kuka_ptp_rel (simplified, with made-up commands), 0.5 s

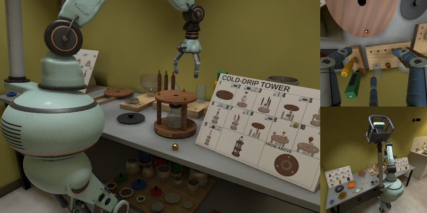R joints 31 29 95 8 49 -89, 447 -257 240, 3 4 -100, 60 80 4, 103, tips 0 -63 147, 50 29 147, -50 29 146. Torso joints 280. Base. Camera -582 -761 473, 79 51 -34, 54 -84 0

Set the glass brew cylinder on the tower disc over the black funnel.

PTP_REL {A1 -2.29, A2 4.64, A3 -8.76, A4 0.21, A5 2.67, A6 20.70}
GRIP(80.5)
SET_thumb({thumb_x 0.0, thumb_y 12.9, thumb_z 0.0})
SET_index({index_x -7.3, index_y -4.4, index_z -0.1})
SET_middle({middle_x 8.1, middle_y -4.2, middle_z 0.0})
